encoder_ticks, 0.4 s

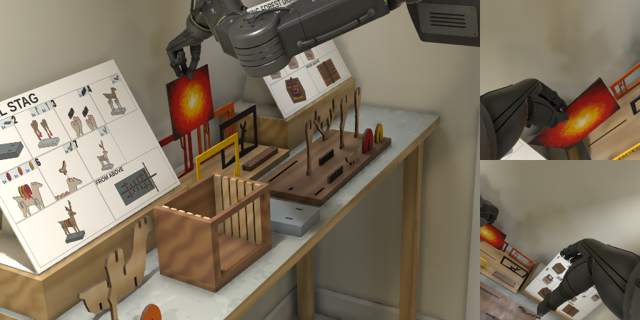R joints 126 27 -100 113 -95 81 -94, 474 -26 519, 0 0 -100, 100 0 0, 81, tips 13 -10 103, 18 89 104, 3 89 105, -11 90 102, -24 88 86. L joints 59 48 -61 99 43 -73 49, 599 233 292, 0 0 -100, -100 -5 0, 0, tips 13 -35 104, 19 -45 105, 5 -44 105, -9 -35 47, -18 -35 43. Torso joints 882. Base. Camera -469 1533 763, 54 -75 -38, -82 -57 -5
3484,2354,911,3328,970,2967,979,81,13,-10,103,18,89,104,3,89,105,-11,90,102,-24,88,86,2721,2593,1358,3170,2538,1220,2607,0,13,-35,104,19,-45,105,5,-44,105,-9,-35,47,-18,-35,43,882,0,0,2048

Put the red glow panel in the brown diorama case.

3484,2354,911,3329,971,2967,979,81,13,-10,103,18,89,104,3,89,105,-11,90,102,-24,88,86,2679,2678,1372,3284,2539,1231,2631,0,18,-67,85,15,-28,96,4,-30,96,-9,-35,47,-18,-35,43,882,0,0,2048
